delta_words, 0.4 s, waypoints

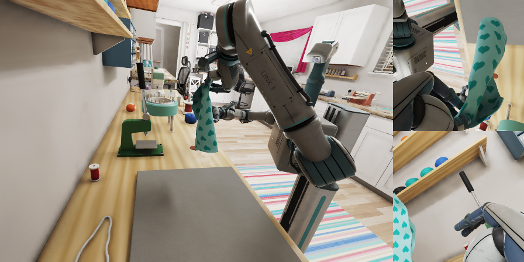R 76 230 766, -19 17 -97, -91 -39 11, 65, tips 15 7 122, 24 88 123, 6 87 123, -8 31 78, -18 33 70. L 48 68 571, -49 31 82, -73 -66 -19, 0, tips 18 -43 123, 24 -60 122, 6 -54 124, -8 -29 64, -17 -31 56. Camera 431, 4 37 93, 99 -11 0

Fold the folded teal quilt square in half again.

R left 3 down 2 near 20 tipnear 13 ccw 6 tipright 9 open 1t500500500i500500500m500500500r500500500l501500500 L right 15 up 27 away 13 cw 15 tipright 1 open 1t499480490i499507498m499514493r500500499l501500501
